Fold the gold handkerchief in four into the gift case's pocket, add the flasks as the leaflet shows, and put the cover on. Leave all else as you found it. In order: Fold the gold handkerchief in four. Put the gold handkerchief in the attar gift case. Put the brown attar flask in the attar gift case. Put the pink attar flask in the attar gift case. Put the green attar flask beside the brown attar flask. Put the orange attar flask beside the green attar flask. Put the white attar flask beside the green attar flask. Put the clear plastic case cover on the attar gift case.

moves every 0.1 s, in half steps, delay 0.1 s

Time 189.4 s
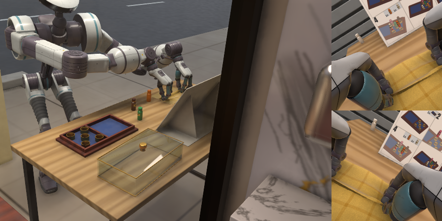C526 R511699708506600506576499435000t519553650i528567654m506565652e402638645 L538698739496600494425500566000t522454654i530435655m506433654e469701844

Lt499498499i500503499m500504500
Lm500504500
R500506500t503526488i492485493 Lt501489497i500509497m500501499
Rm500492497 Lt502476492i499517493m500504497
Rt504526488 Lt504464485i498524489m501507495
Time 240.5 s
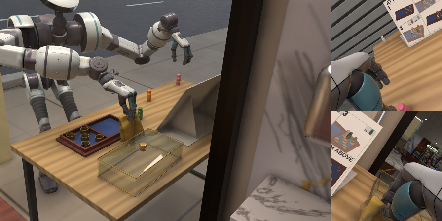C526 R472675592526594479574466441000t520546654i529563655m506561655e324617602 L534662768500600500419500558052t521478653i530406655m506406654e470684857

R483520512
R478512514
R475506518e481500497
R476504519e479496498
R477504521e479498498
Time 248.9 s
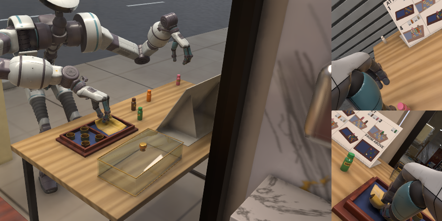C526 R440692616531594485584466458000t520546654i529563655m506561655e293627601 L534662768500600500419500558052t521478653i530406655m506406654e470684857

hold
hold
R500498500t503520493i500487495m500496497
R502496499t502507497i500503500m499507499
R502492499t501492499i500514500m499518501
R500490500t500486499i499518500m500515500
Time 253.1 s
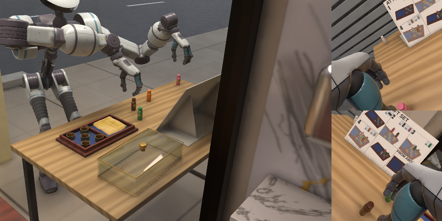C526 R468673665500600499586499450047t521524653i530591655m506592654e351597613 L534662768500600500419500558052t521478653i530406655m506406654e471684857

R519500524
R508500514
R502500505502500499500
R500500500
hold
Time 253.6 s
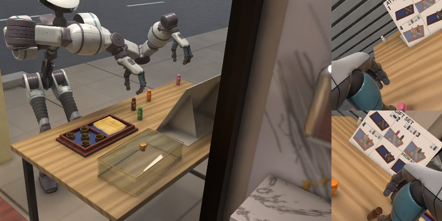C526 R470673668500600500586500449047t521524653i530591655m506592654e354597615 L534662768500600500419500558052t521478653i530406655m506406654e471684857

Rt500502500i500497500m500498500 Lt500498500i500502500m500501500
R500502500t500505500i500495500m500495500 L500506500t500494500i500505500m500505500
R500506500 L498514501
R502512499t500501500i500498500m501500500 L498522501i500505500m500505500
R502516499t501505499i500496499m500499499 L498530501t500501500i500501500m500501500
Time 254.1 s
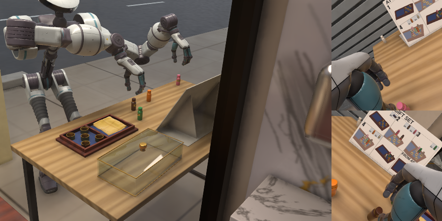C526 R470674668500600500586500449039t521528653i530587655m506588654e354598615 L533665768500600500419500558042t521473653i530411654m506411654e469686857

R502520499t500499500i500499500m500499500 L497536499t500493499i500505499m500502499
R500524500t500501500i500498500m500499500 L495542498t500500501i500501500m500501500
R500526500t500506499i500496499m500498500e507508501 L497544499t500499500m500500501
R500524500t500500501i500501500m500499500 L498546501t501491498i500506499m500504500
R502522499 L500546500t500499500i500501500m500501500
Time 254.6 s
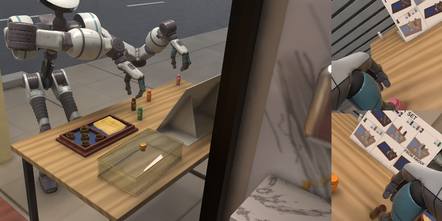C526 R471680668500600500586500450032t521533652i530583654m506586654e356601614 L533675768500600500419500558035t522469653i530414654m506413655e463692858

R500524500t500497501 L500544500t500497500i500501500m500501500
R502522499 L502538499t499505501i500497501
R502518499 L500534500
R500514500 L500526500
R499510503 L499518498t500501500
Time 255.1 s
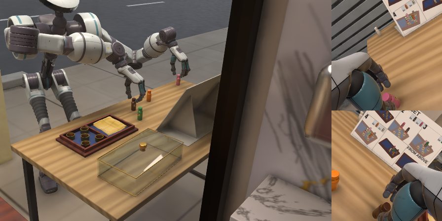C526 R471685668500600500586500450036t521530653i530586655m506586654e357604614 L533685768500600500419500558036t521470653i530414655m506413655e457696859

L499510498
R500502500 L500504500
hold
hold
R500502500t500503500i500498500m500499500 Lt500498500i500502500m500502500
R500504500t500506500i500495500m500496500 Lt500495500i500505500m500505500
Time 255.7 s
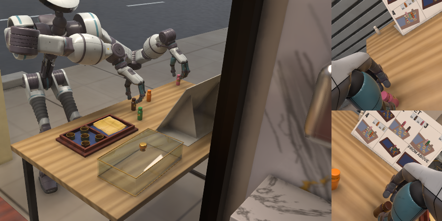C526 R471686668500600500586500449036t521530653i530586655m506586654e357605614 L533686768500600500419500558036t521470653i530414655m506414655e457697859

Ri500495500m500496500 Li500505500m500505500
Rt500505500i500495500m500496500 Lt500496500i500505500m500505500
Rt500504500i500495500m500496500 Lt500496500i500505500m500505500
Rt500504500i500495500m500496500 Li500505500m500505500
Rt500504500i500495500m500496500 Lt500496500i500505500m500505500
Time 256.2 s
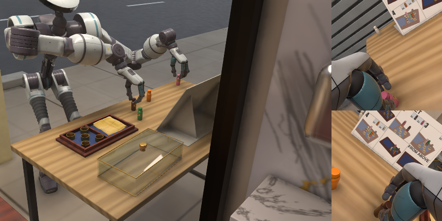C526 R471687669500600500586500449020t522538653i530577655m506580654e357605614 L533686768500600500419500558021t522463653i530422655m506422655e457697859

Rt500504500i500495500m500496500 Lt500496500i500506500m500505500
Rt500505500i500495500m500496500 Lt500496500i500506500m500505500
Rt500502500i500494500m500496500 Lt500499500i500506500m500501500
Rt500500499i500500499m500495500 Lt500501500i500506500
Rt500505499i500497499m500500499 Li500506500
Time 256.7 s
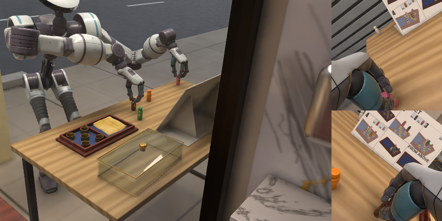C526 R471687669500600500586500449013t521540654i530572655m506574655e357605614 L533686768500600500419500558012t522461653i530431655m506425655e457697859

Rt501510497i500495498m500500499 Lt500496499i500502499m500503499
Rt501512497 Lt500491498i500503498m500504499
R500498500t501510497i500494498m500498499 Lt500489498
R500488500m500497499 L501498502t500491498i500503499m500504499
R499474498e498480505 L501494502m500506498
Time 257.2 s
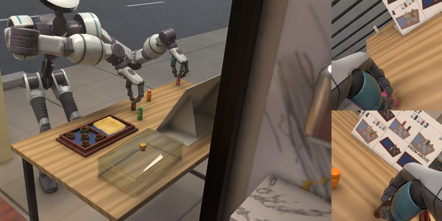C526 R471686668500600500586500450011t522543653i531572655m506576654e357605614 L533686768500600500419500558008t522458653i530434654m506425655e457697859

R499456498i499494498e494468507 L501490502
R499442498e490464507 L501488502
R495432489500502500500i499493498e482462504 L500486500
R488428479m501496499e469464499 L499482498
R478432466500502500500t501509498e456466493 L499480498
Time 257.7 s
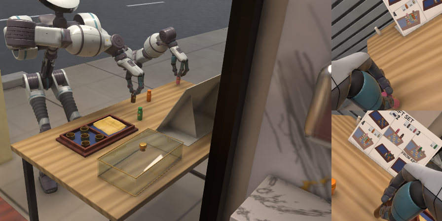C526 R470671666501600500586499449011t522543653i530572655m506575654e352595614 L533683768501600500419500558008t522458653i530434654m505426655e459695859

R470448452501502502500e446478487 L498484501
R468462438t501510497e440486483 L500480500
R466484428500504500500t501511496i500493497m500496498e438500479 L500482500
R464496424500504500500e438508479 L499484498
R466498423t501511497e438512479 L499484498
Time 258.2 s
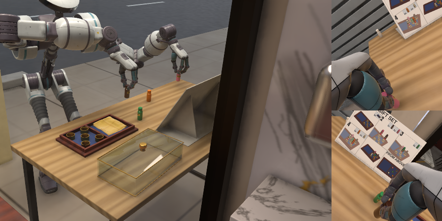C526 R461663650500600500585500447010t522543653i530571654m506575654e337593610 L533678768500600500419500558008t522458653i530434654m505426655e461693858

R466498423500504500500i499493498e439512481 L500482500
R468498422500504500500e441510485 L501482502
R468498422e444512488 L501484502
R470496422498502501500e445510489 L500484500
R470494422500504500500e448510490 L500482500
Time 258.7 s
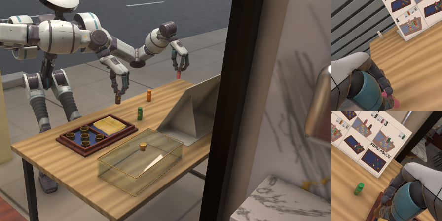C526 R453662630500600500583500445010t522543653i530571655m506575654e321596606 L533674768500600500419500558008t522458653i530434654m505426655e464691858

R470496423500504500500e450512491 L500482500
R470498423e453512492 L500482500
R470502423498504501500e456514493 L500484500
R470500423e461512495 L500482500
R470502423500504500500e459514496 L500484500
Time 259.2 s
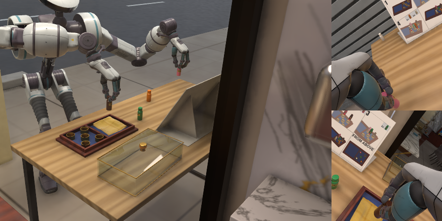C526 R445662609500600499582500442010t522543653i530571655m506575654e309600604 L533670768500600500419500558008t522458653i530434654m505426655e466689857

R470500423e462512497 L500480500t499493498m501507497
R470504423500502500500e466514498 L500482500
R472498423500502500500e469510499 L499480498
R473500424500504500500e471512498 L499484498
R470496423e471508500 L500482500
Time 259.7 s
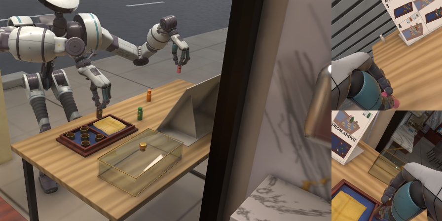C526 R437662589500600500580500440010t522543653i530571655m506575654e300603603 L533665768500600500419500558008t522458653i530434654m506426655e469686857

R467500425498504501500 L500484500
R468518429 L500484500
R474530433 L502482499
R479544444500502500500 L500486500
R484542454e492520497 L500488500
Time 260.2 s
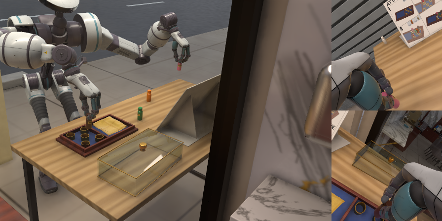C526 R430667571500600500579500438010t522543653i530571655m506575654e295609603 L533661768500600500419500558008t522458653i530434654m506426655e471684856

R489534470499502498500e493510499 L500488500
R491522480e493508499 L501492502
R496510491
L498500501
hold
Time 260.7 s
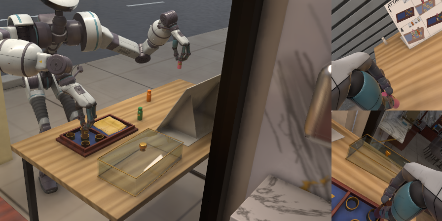C526 R428673567500600500578500438010t522543653i530571655m506575654e293611602 L533659768500600500419500558008t522458653i530434654m506426655e471682856

hold
Lt498493498i500501500
hold
R500500500
R500502500
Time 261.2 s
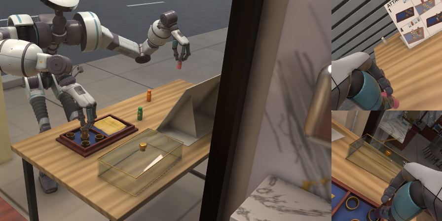C526 R428673567500600500578500438010t522543653i530571655m506575654e293611602 L533659768500600500419500558008t522458653i530434654m506426655e471682856

R499506498
R499508498
R502510499
R503512501
R503512501
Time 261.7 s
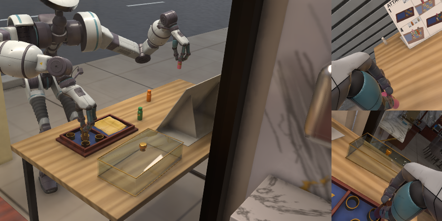C526 R428675566500600500578500438010t522543653i530571655m506575654e294612602 L533659768500600500419500558008t522458653i530434654m506426655e471682856

R500512500
R499512498
R499512498
R500510500
R500510500
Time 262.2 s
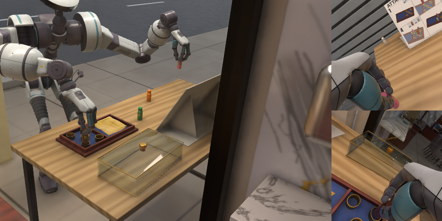C526 R428678566500600500578500438010t522543653i530571655m506575654e294613602 L533659768500600500419500558008t522458653i530434654m506426655e471682856

R500512500
R500512500
R501512502
R499510503
R499512503
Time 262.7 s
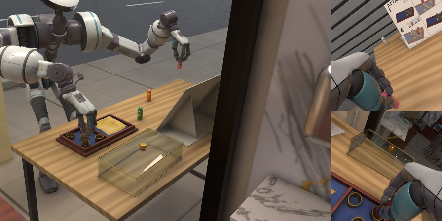C526 R428681566500600500578500438010t522543653i530571655m506575654e294615602 L533659768500600500419500558008t522458653i530434654m506426655e471682856

R498512501
R500512500e504498500
R500510500 Le502498499
R502508499e502498499
R498516501e504502498 Le505506498
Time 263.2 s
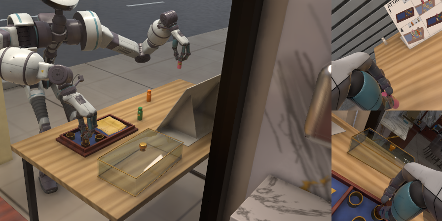C526 R428684567501600500578499438010t522543653i530570654m506575654e294616602 L533659768500600500419500558008t522458653i530434654m506426655e472682856

R502500499e500502500 L502500499
R499502498
Rm500495498
hold
hold
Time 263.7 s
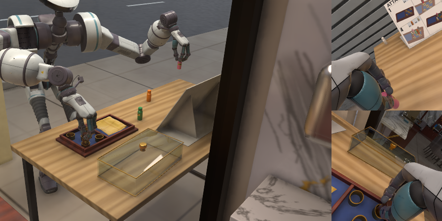C526 R428684567500600500578499438010t522543653i530570654m505575654e294616602 L533659768500600500419500558008t522458653i530434654m506426655e471682856

hold
R500500500
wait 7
Rt500510497i500494498m501495498
Rt500505499i500497499m500498499
Rt500499500i499500500m499500500
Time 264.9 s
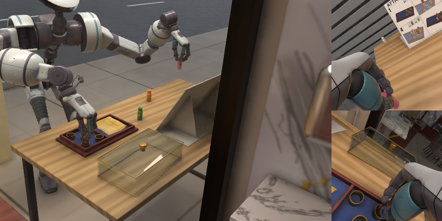C526 R428684567500600500578500438010t522543653i530570654m505575654e294616602 L533659768500600500419500558008t522458653i530434654m506426655e471682856

R499502498i500501500m500501500
Ri500501500
Rt500499500i500501500m501501500
Ri500502500m500502500
Rt500495500i500507500m500506500
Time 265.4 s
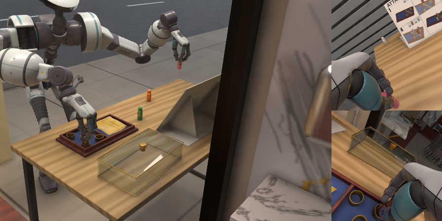C526 R428684566500600500578500438014t521541653i530572654m505577654e294616602 L533659768500600500419500558008t522458653i530434654m506426655e471682856

Rt500490500i500514500m500510500
Rt500489500i500514500m500511500
Ri500509500m500506500
Rt500497500i500503500m500501500
hold
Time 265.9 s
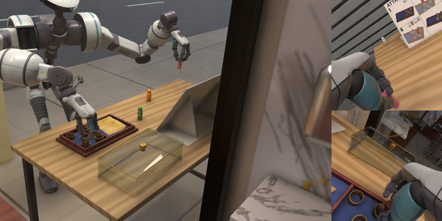C526 R428684566500600500578500438038t521529653i530587654m505588654e294616602 L533659768500600500419500558008t522458653i530434654m506426655e471682856

hold
hold
R500498500
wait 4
R500488500
R500474500
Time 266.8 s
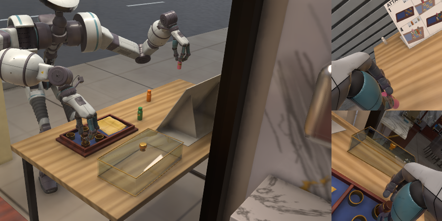C526 R428684566500600500578500438038t521529653i530587654m505587654e294616602 L533659768500600500419500558008t522458653i530434654m506426655e471682856

R501454502
R496444502
R479436496e481470506 Le500500500
R458438488
R438452484
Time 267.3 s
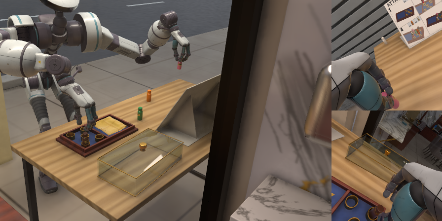C526 R424669565500600499578499438038t521529653i530587654m505587654e289610603 L533660768500600500419500558008t522458653i530434654m506426655e471682856

R427470482
R420482483e430498516
R417486486
R416488489
R416492489
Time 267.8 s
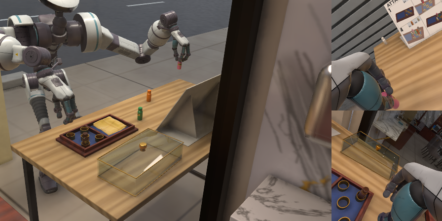C526 R403664562501600499578499438038t521529653i530587654m505587654e271611607 L533659768500600500419500558008t522458653i530434654m506426655e471683856

R416496487e432508524
R416498489e433508526
R422496493e439512525
R432498495e447510523
R448504497
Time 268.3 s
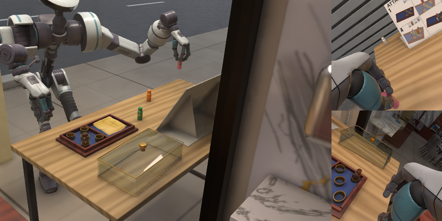C526 R383663560501600499578499438038t521529653i530587654m505587654e253614614 L533659768500600500419500558008t522458653i530434654m506426655e471682856

R465500496
R482502499
R496500500
hold
hold
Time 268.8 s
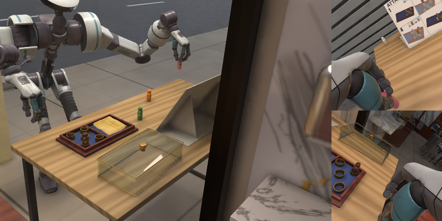C526 R378663559500600500578499438038t521529653i530587654m505587654e250615616 L533659768500600500419500558008t522458653i530434654m506426655e471682856

hold
L499500498
L499500494
L500500491
L501502487500502500500e509500491
L500502480e512504488
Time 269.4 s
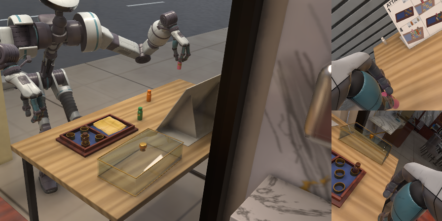C526 R378663559500600500578500438038t521529653i530587654m505587654e250615616 L533660767500600500419500559008t522458653i530434654m506426655e472682856

L498504477500504500500e513502485
L499502472e513500485
L499504468500504500500e514498483
L496504462500504500500e518498481
L497504458500504500500e520498480
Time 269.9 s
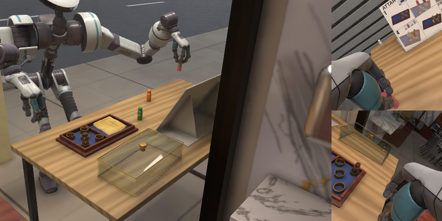C526 R378663559500600500578500438038t521529653i530587654m505587654e250615616 L532660760500600501421500561008t522458653i530434654m506426655e476682852

L496502456500506500500e523498477
L495502454498506501500e522496475
L493504450498506501500e524496474
L494502448499506498500e525494473
L492500447499506498500e526492471
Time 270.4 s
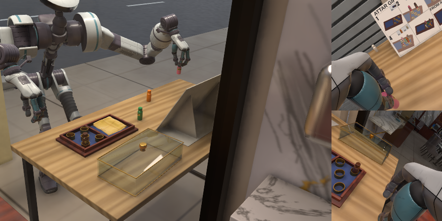C526 R378663559500600500578500438038t521529653i530587654m505587654e250616616 L531661748500600501424500565008t522458653i530434654m506426655e483680845

L491498445498506501500e526490471
L488498444498506501500t500492498i499502499e526488469
L488498444500508500500e526488469
L488496444500508500500t500491497m501508496e526486469
L488496444498506501500t499493498i500501499m501507496e526486469
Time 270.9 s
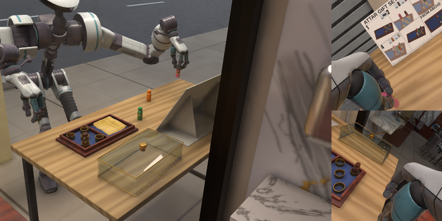C526 R378663559500600500578500438038t521529653i530587654m505587654e250615616 L528661733500600501428499570008t522458653i529434654m506426655e490676837

L487496447497506499500t499492497i500502499e525486472
L485496447497506499500t500490497m500508497e523486472
L484494450498506501500t500489497i500503499m500508497e522486471
L485492452498506501500e521484469
L486494454e519486470
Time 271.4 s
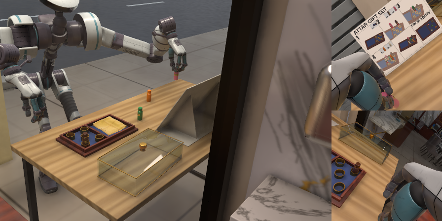C526 R378663559500600500578500438038t521529653i530587654m505587654e250615616 L525660719500600501432499573007t522458653i530434654m505426655e496671830

L485494456497504499500t499491497e519488470
L483494457498506501500t499492498i500502500e519490470
L484494459t499491497i500502499e519490468
L486492458500504500500t499492498e516490467
L484494459499504498500t499493498i500501499m501507497e515494465
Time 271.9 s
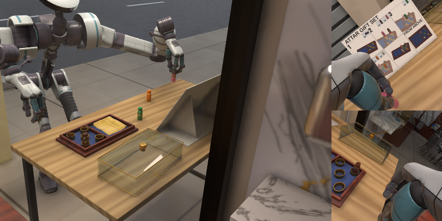C526 R378663559500600500578500438038t521529653i530587654m505587654e250616616 L521658708500600501435499576007t522458653i530434654m505426655e501667821

L484494459497504499500e515494465
L484494459498504501500e516492467
L484492459498504501500e515488465
L484492459e514486468
L482494460498502501500e513484470
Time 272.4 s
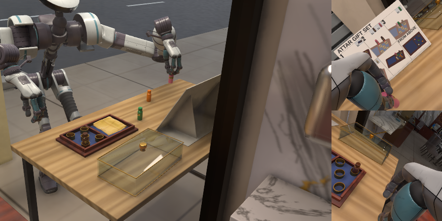C526 R378663559500600500578500438038t521529653i530587654m505587654e250616616 L516657697500600500437500578008t522458653i530434654m506426655e506665812

L483494462e513478475
L485494465500502500500e513476479
L488494468e511472484
L490496472e509470490
L492498477e509468496
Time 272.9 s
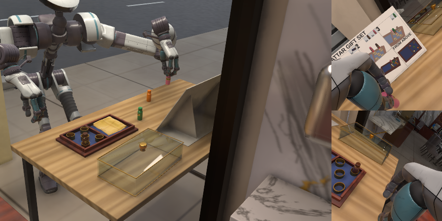C526 R378663559500600500578500438038t521529653i530587654m505587654e250615616 L512655687500600501438500579008t522458653i530434654m506426655e509658806

L494498481t499491498e508470499
L495498483t499492498e507470501
L496496486498498501500t499493498e506468504
L497500488t499492498e504472505
L498498490498498501500t499493498e502474504
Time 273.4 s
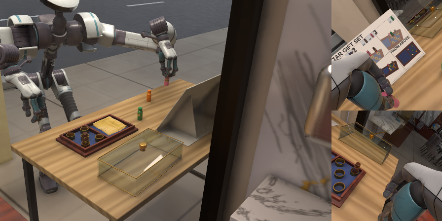C526 R378663559500600500578500438038t521529653i530587654m505587654e250616616 L511655683500600501438500578008t522458653i530434654m506426655e511650805

L500500491e502476505
L502500495499498498500e502478505
L500502496500498500500e502482504
L500498496498498501500e500482504
L501500497e500486504
